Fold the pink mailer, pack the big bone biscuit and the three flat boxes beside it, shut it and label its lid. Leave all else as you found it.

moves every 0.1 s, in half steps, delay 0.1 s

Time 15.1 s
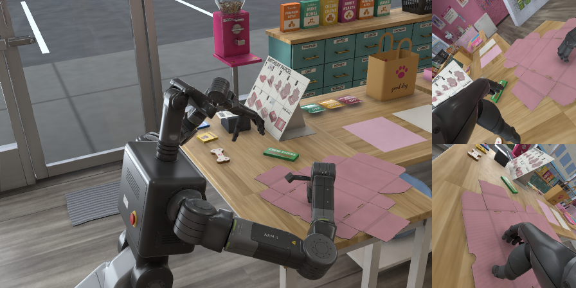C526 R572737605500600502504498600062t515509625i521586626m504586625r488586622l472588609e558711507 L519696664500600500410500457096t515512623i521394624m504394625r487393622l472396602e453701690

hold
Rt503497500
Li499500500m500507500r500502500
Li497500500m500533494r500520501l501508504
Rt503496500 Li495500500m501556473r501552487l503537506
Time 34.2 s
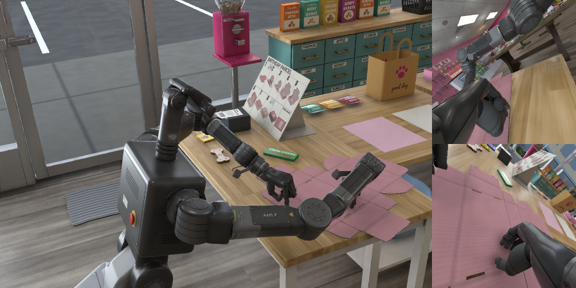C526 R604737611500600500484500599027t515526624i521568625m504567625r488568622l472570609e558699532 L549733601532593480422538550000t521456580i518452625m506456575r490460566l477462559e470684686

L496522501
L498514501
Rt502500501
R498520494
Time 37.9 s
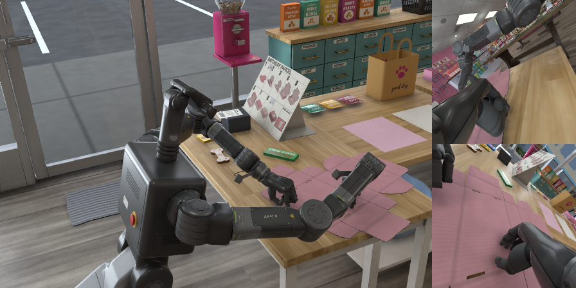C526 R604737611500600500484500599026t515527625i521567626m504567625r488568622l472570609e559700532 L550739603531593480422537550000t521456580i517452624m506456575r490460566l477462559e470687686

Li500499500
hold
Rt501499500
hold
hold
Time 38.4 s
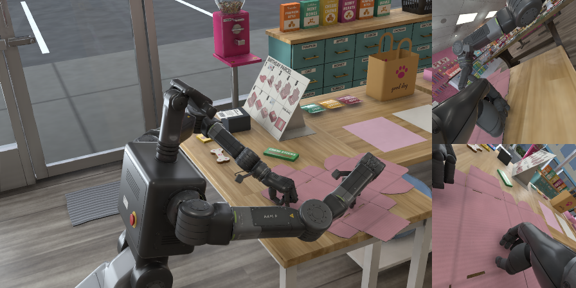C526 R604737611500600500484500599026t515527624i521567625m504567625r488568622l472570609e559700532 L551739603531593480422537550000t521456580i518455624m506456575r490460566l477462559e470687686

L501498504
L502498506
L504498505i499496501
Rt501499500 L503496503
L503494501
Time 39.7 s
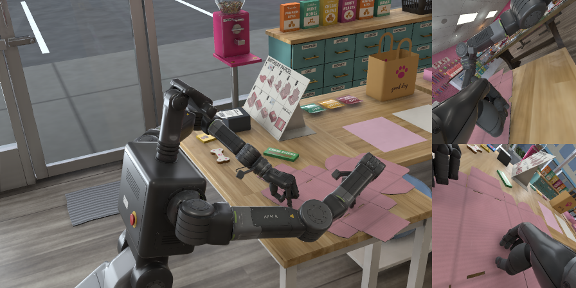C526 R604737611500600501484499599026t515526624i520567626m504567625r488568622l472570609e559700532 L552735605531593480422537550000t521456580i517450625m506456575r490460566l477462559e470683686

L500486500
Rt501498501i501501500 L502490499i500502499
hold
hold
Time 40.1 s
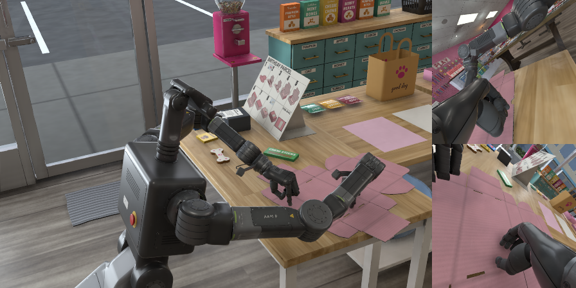C526 R604737611500600501484499599025t515527624i521567625m504567625r488568622l472570609e559700532 L552733605531593480422537550000t521456580i517453624m506456575r490460566l477462559e469681686

Rt501498500
hold
Rt501497500 L500500494500504500500i500498501
Ri500501500 L502500482500512500500
L507500470501522502500
R498520494t501498501 L510502461503530501500
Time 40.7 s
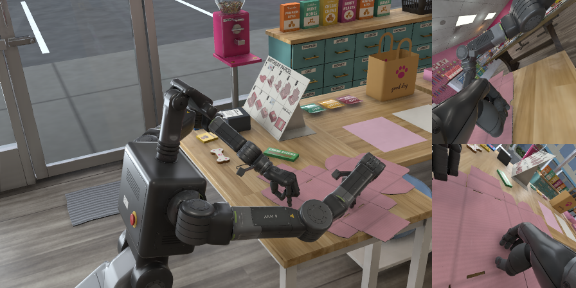C526 R604737611500600501484499599026t515526624i521567625m504567625r488568622l472570609e559700532 L552733603530593479423537553000t521456580i518453624m506456575r490460566l477462559e471680686

L512506454501534502500
L518508456501534502500e576354395
Re497510499 L524508466502532499500
L522508471504530499500
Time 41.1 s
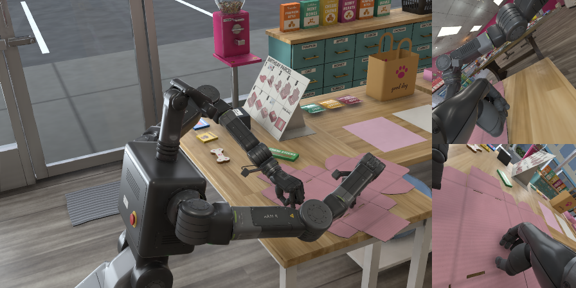C526 R604737611500600500484500599026t515526624i521567625m504567625r488568622l472570609e558699532 L555735594523593473437536569000t521456580i518452625m506456575r490460566l477462559e483661674

R499522496i499500500 L513526476501526504500e550470417
L515510482501522502500e534490446
R499520496 L506512487501514502500
L502504493
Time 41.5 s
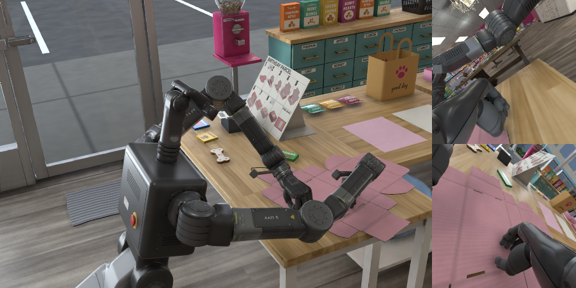C526 R604737611500600500484500599026t516526624i521567625m504567625r488568622l472570609e559700532 L559738589517594470453534581000t521456580i518452625m506456575r490460566l477462559e494648654

Rt500498501 L497504499501502502500
R499518496i500500501
hold
hold
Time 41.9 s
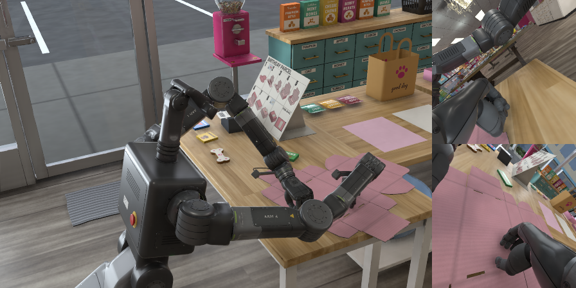C526 R604737611500600500484500599026t515526624i520567625m504567625r488568622l472570609e559700532 L559738589516594470454534582000t521456580i518452625m506456575r490460566l477462559e495648653

Ri501500500
Rt500498501i501501500 L500500500
L500502500
L499504498
hold
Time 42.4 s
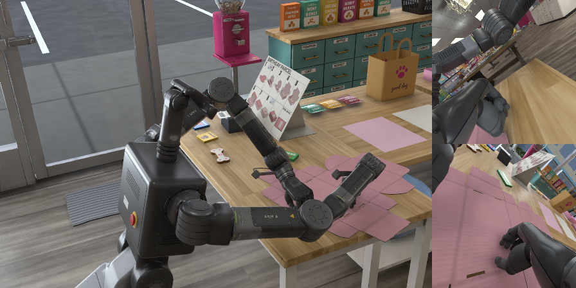C526 R604737611500600500484500599026t516527625i521567626m504567625r488568622l472570609e559700532 L559739588516594470454534582000t521456580i518452625m506456575r490460566l477462559e495648653

L498502501
L501502502
L501504504
L504504505i499500500
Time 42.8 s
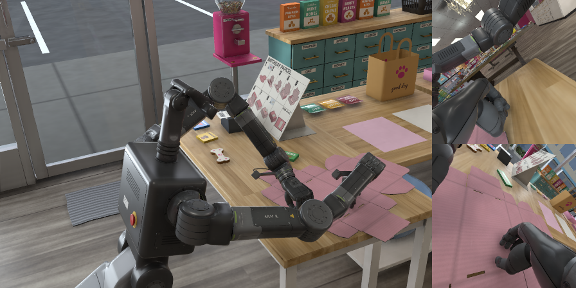C526 R604737611500600500484500599026t515527625i521567626m504567625r488568622l472570609e559700532 L559739588516594470454534582000t521456580i518452625m506456575r490460566l477462559e495649653

L506502506
L506502506
Rt499496500 L506502504
L506502504
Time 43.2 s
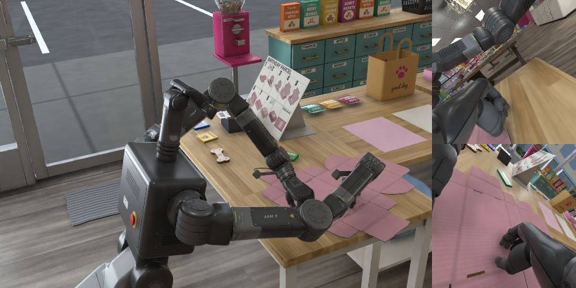C526 R604737611500600500484500599026t515527625i521567626m504567625r488568622l472570609e559700532 L560739589516594470454534582000t521456580i517452625m506456575r490460566l477462559e495649653

L504502505
hold
Ri500501500 L501500502
hold
Li500501499
hold
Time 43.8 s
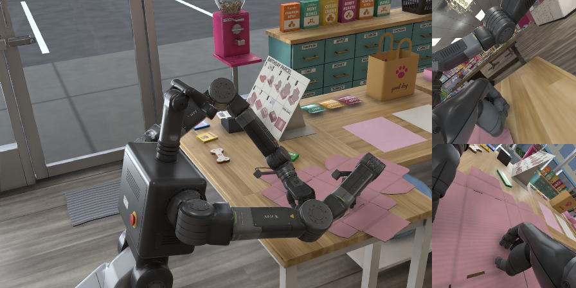C526 R604737611500600501484499599026t515526624i521567625m504567625r488568622l472570609e559700532 L561739590516594470454534582000t521456580i517451625m506456575r490460566l477462559e495649652

L500502500i500502499
Li499498501
Li499497501
Rt499498501 Li499500500
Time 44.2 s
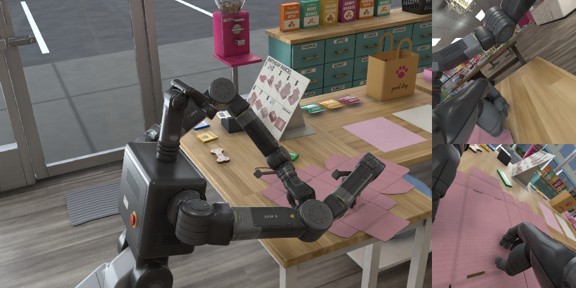C526 R604737611500600501484499599026t515526624i521567625m504567625r488568622l472570609e559700532 L561739590516594470454534582000t521456580i517451625m506456575r490460566l477462559e495649652

R499520496 L499500498499496498500i500504499
Ri499501500 L499498498499490498500i500503499
L497496499497482497500e482528546
R499520496t499497501e497512499 L499494496497476497500i500502499
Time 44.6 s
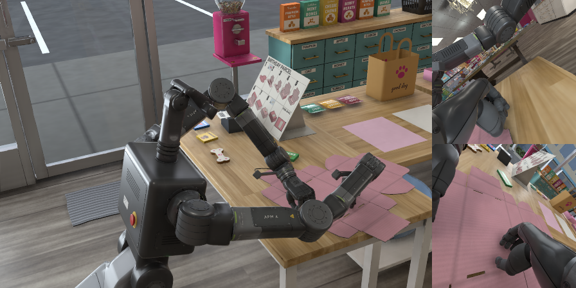C526 R604737611500600500484500599026t515526624i521567625m504567625r488568622l472570609e559700532 L561739590518594470451535580000t521456580i517452624m506456575r490460566l477462559e495650654

Ri500501501 L496492495495474498500i500499500
L495490493496474495500e459632597
R499518496 L492500496497474497500i500499501
R499520496i501501500 L499494504496470495500i500499501
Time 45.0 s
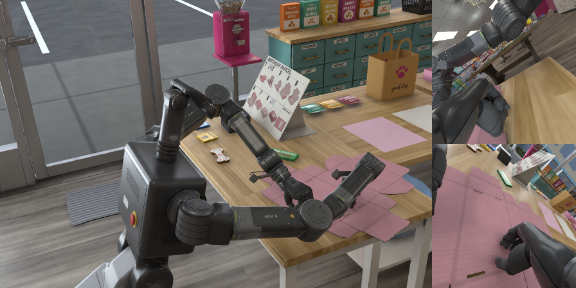C526 R604737611500600501484500599026t515526624i520567626m504567625r488568622l472570609e559700532 L560738588525593472439538570000t521456580i517453624m506456575r490460566l477462559e488666671

Rt499498501 L500494500496470495500
L500496500496470495500
L501498496498472494500
L501500496498472494500
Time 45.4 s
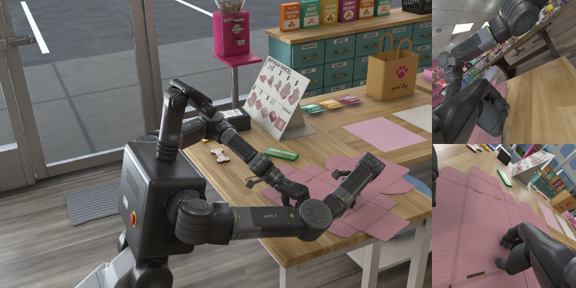C526 R604737611500600500484500599027t515526625i521568625m504567625r488568622l472570609e559700532 L560737589533591476427541555000t521456580i518453624m506456575r490460566l477462559e482692678

L500500494498472494500
L501500496498472494500
L501500496498472494500
L501500496498474494500
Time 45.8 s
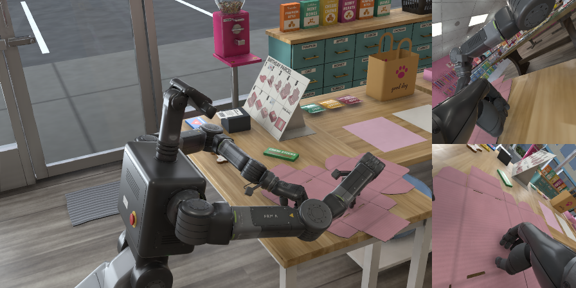C526 R604737611500600500484500599026t515526625i521568625m504567625r488568622l472570609e559700532 L561737589541589482419545538000t521456580i518453624m506456575r490460566l477462559e482704676

Ri500499500 L501500496498474494500
L501500496498472494500
L498502494498472494500
Rt500498500 L501502496500474494500
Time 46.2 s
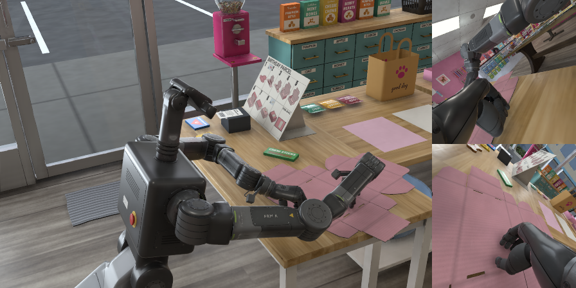C526 R604737611500600500484500599026t515526625i521568625m504567625r488568622l472570609e559700532 L561737589547587489415549521000t521456580i518453624m506456575r490460566l477462559e483712671

L501504496501478496500e517520475
L501502497499484496500
L499500498499490498500
hold
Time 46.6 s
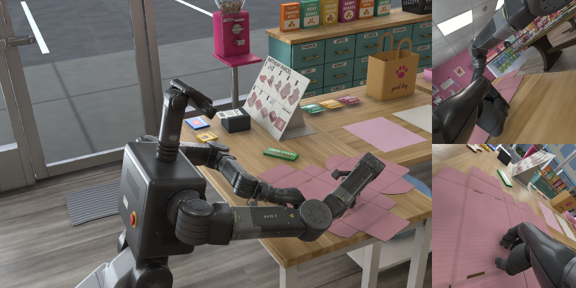C526 R604737611500600500484500599027t515526624i521567625m504567625r488568622l472570609e559700532 L562738588552586496415552507000t521456580i518453624m506456575r490460566l477462559e486717666

hold
hold
L500502500
L500504500
L500506500
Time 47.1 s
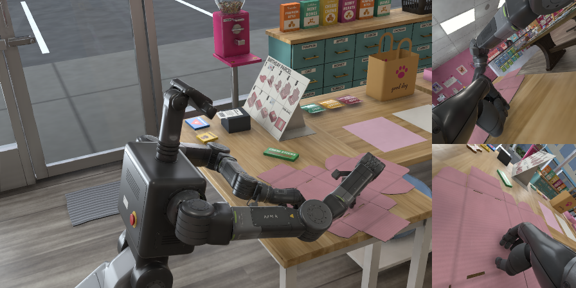C526 R604737611500600501484500599027t515526624i521567625m504567625r488568622l472570609e559700532 L562738588552585497415552505000t521456580i518453624m506456575r490460566l477462559e487718665

Rt500499500 L500506500
L500506500
L500506500
Rt500500501 L500506500
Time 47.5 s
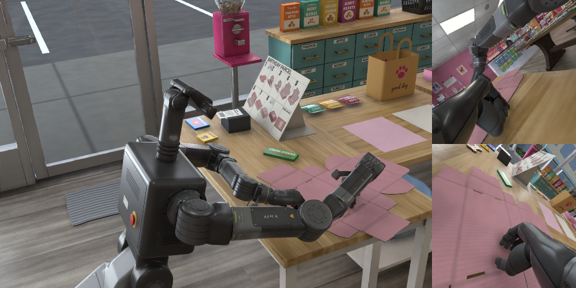C526 R604737611500600501484499599027t515525624i521567625m504567625r488568622l472570609e559700532 L562739588552585497415552505000t521456580i518453624m506456575r490460566l477462559e486719665

L500498500
hold
Li499499500
hold
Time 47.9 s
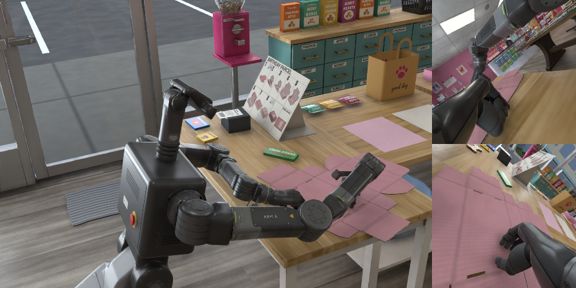C526 R604737611500600501484499599026t515526624i521568626m504567625r488568622l472570609e559700532 L562739588552585497415552505000t521456580i518453624m506456575r490460566l477462559e486719665

hold
Li499497501
hold
Rt501500500i500499500 L503500503
L507500508
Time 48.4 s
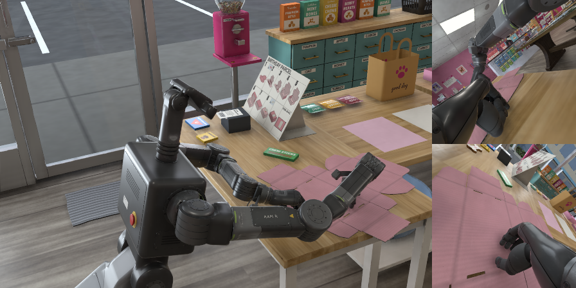C526 R604737611500600500484500599026t515526624i521568626m504567625r488568622l472570609e559700532 L562739588552586497415552505000t521456580i517451625m506456575r490460566l477462559e486719665

L510498509
L510498509
L509500507i499500500
L506500506500498500500i499498500
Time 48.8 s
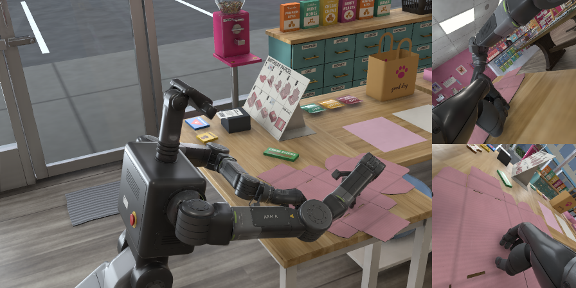C526 R604737611500600501484499599026t515526624i521568626m504567625r488568622l472570609e559700532 L563739589552586497415552506000t521456580i517453624m506456575r490460566l477462559e486718665

L502500506i499497501
Li499496501
Ri500498500 L502500506i499496501
Rt501500501 Li499495501
Li499496501
L502500506
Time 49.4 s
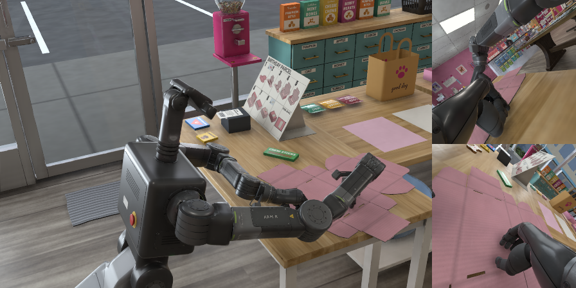C526 R604737611500600501484499599026t515527625i521568626m504567625r488568622l472570609e559700532 L564739589552586497415552505000t521456580i518455623m506456575r490460566l477462559e486718665

Ri500498499 Li499495502
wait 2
Ri500501500 Li499493502
Rt501498500
hold
L504500505i498493502
Ri500501501 L506500504
Rt501498501 Li498492502
Ri500502501
hold
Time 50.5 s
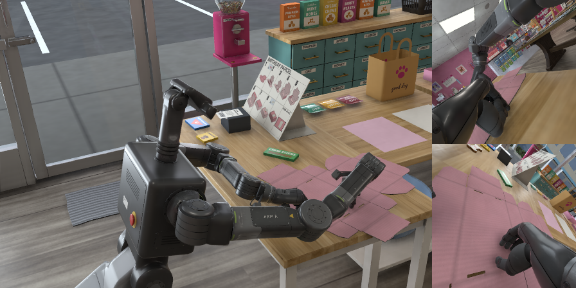C526 R604737611500600501484499599025t515527624i521566625m504567625r488568622l472570609e559700532 L564739589551586497414552505000t521456580i518456623m506456575r490460566l477462559e486718665

Rt501498501
Ri500503500
L504498505i498490503
Ri500503500
Rt501497501 L506496504
L506494504i498489503
L504494505i498488503
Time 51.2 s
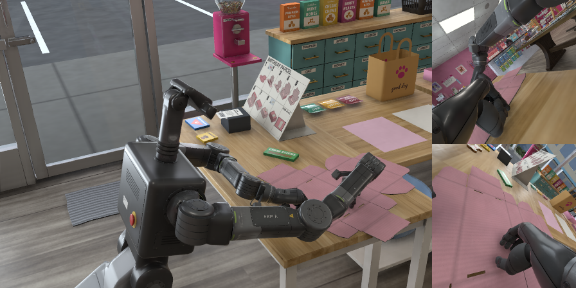C526 R604737611500600500484500599026t515527624i521568625m504567625r488568622l472570609e559700532 L564739589551586497414551505000t521456580i518456623m506456575r490460566l477462559e486718665

Ri500501501 L504494505
Rt501497501 L504494505
L506492504i497487503
L506492504
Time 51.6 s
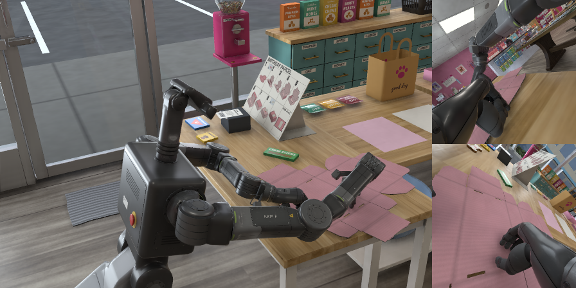C526 R604737611500600500484500599026t515527624i521568626m504567625r488568622l472570609e559700532 L564738589551586497414551505000t521456580i518456623m506456575r490460566l477462559e486718665

Rt501497500 L504492505
L504492505i497486503
L506490504
Rt501497501i500502500 Li497486503
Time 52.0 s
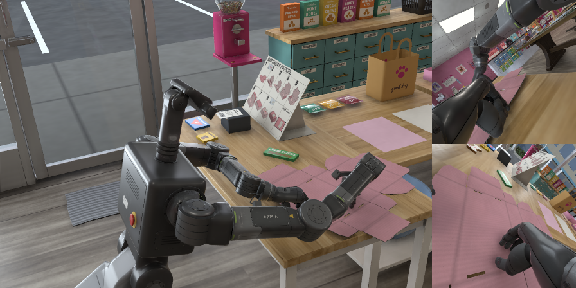C526 R604737611500600501484499599026t515526624i521567626m504567625r488568622l472570609e559700532 L564737590551586497414551505000t521456580i518456623m506456575r490460566l477462559e487718665

L504494505i497485503
hold
Rt501497501 Li497484503
Rt501497501
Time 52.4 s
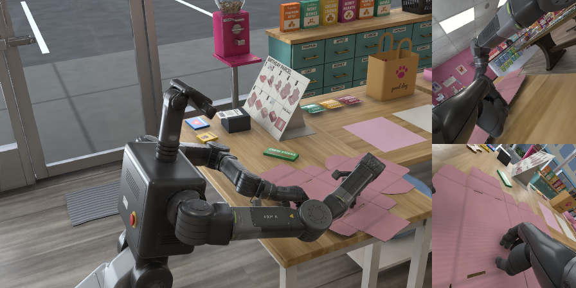C526 R604737611500600501484499599026t515526624i521568625m504567625r488568622l472570609e559700532 L564736590551586497414551505000t521456580i518455624m506456575r490460566l477462559e487717665

hold
Li497484503
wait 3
L506496504501498497500
Ri501501501
Rt502497501 L505496507i497484503
L505494507
L505492507
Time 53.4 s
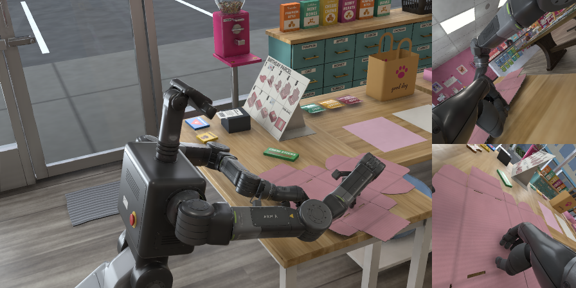C526 R604737611500600501484499599026t515526624i521567626m504567625r488568622l472570609e559700532 L564736590552586497415552505000t521456580i518454624m506456575r490460566l477462559e487717665

Ri500501500 L506490506
L506488506i497484503
L507488508
L507488508
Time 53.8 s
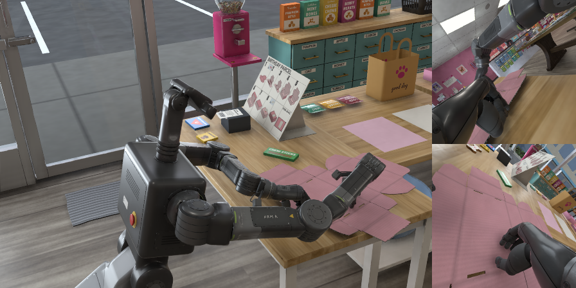C526 R604737611500600501484499599026t515527624i521568626m504567625r488568622l472570609e559700532 L564735590552586497414552505000t521456580i518454624m506456575r490460566l477462559e487717665

L507488508
L507488508
L507488508
L506488506i498489502
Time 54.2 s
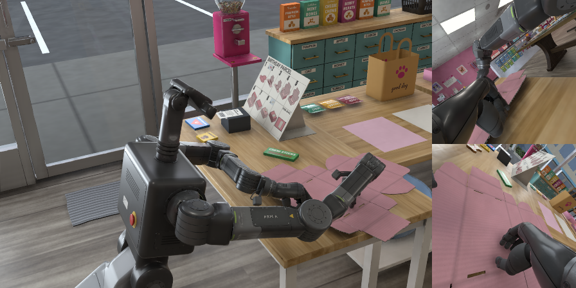C526 R604737611500600501484499599026t515527624i521568626m504567625r488568622l472570609e559700532 L565733590552586497415552505000t521456580i517452625m506456575r490460566l477462559e487716665

L503490501i501504499
L503490503i501507498
Ri501500500 L506490506i501506498
Ri501500500 L509492507
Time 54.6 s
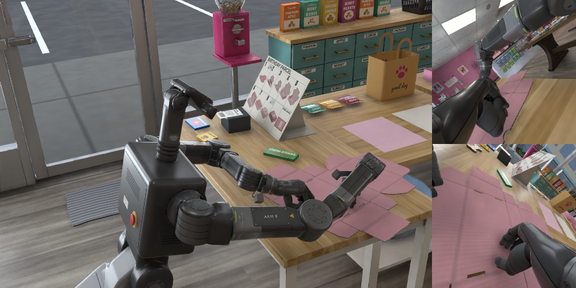C526 R604737611500600501484499599026t515526624i521567625m504567625r488568622l472570609e559700532 L566731592552585498415552505000t521456580i517450625m506456575r490460566l477462559e488715666

Ri500501500 L509492507i500498501
Ri499500500 L509492507i500498501
L507494508
L507498508
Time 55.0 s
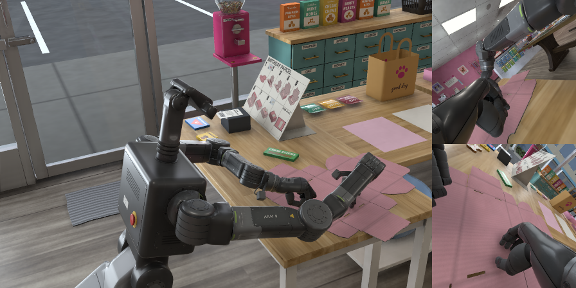C526 R604737611500600500484500599026t515526624i521567625m504567625r488568622l472570609e559700532 L568730593552585497415552504000t521456580i518453624m506456575r490460566l477462559e488713667

L506500506
L506500504
L505500502
L503500501
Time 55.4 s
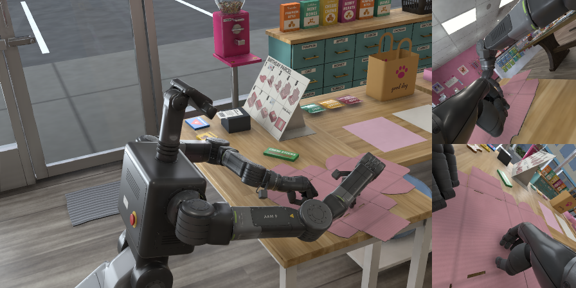C526 R604737611500600500484500599026t515526624i521567625m504567625r488568622l472570609e559700532 L569730595552585498415552505000t521456580i518452625m506456575r490460566l477462559e487713667

hold
hold
R499498496t503491501i500507500m500506500r500506500l500506500 L491496499
R499478496t503483501i500514500m500512500r500511500l500512500 L484494497501498502500
R501454496504502501500t502475500i500522499m500515500r500515500l500515500 L480492496499496504500
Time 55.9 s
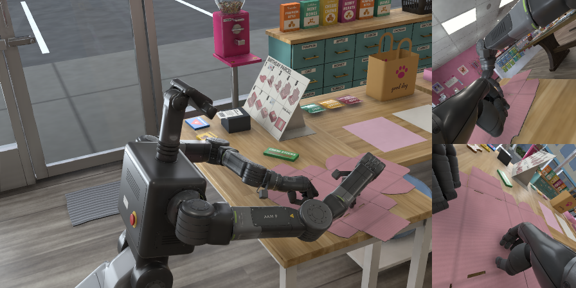C526 R604737611500600500484500599027t515526624i521568625m504568625r488569622l472571609e559700532 L569730595552585498415552504000t521456580i518452625m506456575r490460566l477462559e487713667

R499440492510504499500t499481499i500518500m500517500r500517500l501514500 L475488494500494506500
R499450484516508499500t498486499i500515500m500518500r500517500l501514498 L470490493500494506500
R502464476522510501500t498488500i500513501m500518500r500516499l500513496 L470492493500494506500
R507474464526510502500t499487499i500511500m500518500r500518500l500513494 L473496495500494506500
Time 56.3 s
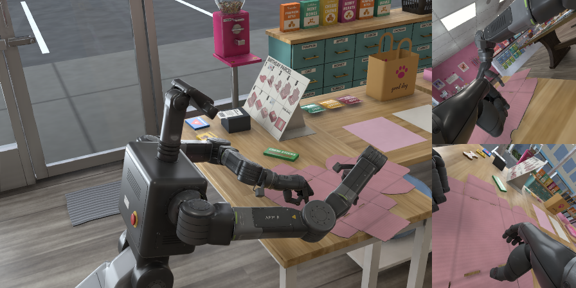C526 R604728609501600506487494599074t516501624i521592625m504589626r488589622l473590609e560698527 L564728594549587499413549501000t521456580i518452625m506456575r490460566l477462559e488713667

R508474457528510501500i500507499r500513500l499510495 L473494495500494506500e507492495
R510478448526512502500i500505498l499507496 L473494495500496506500
R510480444526512502500 L473492495500496506500
R513486439526512502500 L472496493501494508500
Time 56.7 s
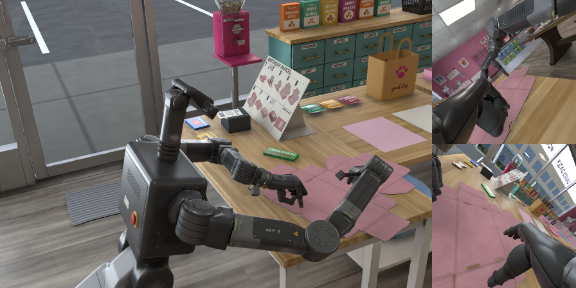C526 R607722601501597525494475597096t515489623i521601626m504606626r487607622l472602604e560705513 L559727593545589501411545498000t521456580i518452625m506456575r490460566l477462559e489712666

R514488436526510502500t500499500e484530429 L472496493501494508500
R514490436526510502500 L475498494500494506500
R514492436525512500500 L475498494500494506500
R512494443525512500500 L472498493500494506500
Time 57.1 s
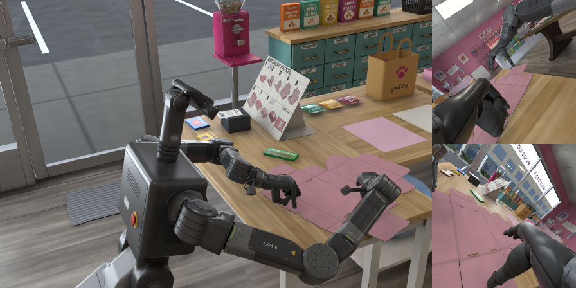C526 R610720589503591542502457590096t515488623i521601626m504607626r487607622l472602603e557712498 L553727592541591503409541494000t521456580i518452625m506456575r490460566l477462559e491712664

R510498448527510499500 L470498493500494506500
R507502453527508499500 L473498495498494507500
R508502455527508497500 L475498494498494507500e510496486
R507502459526508495500 L474500492499492509500
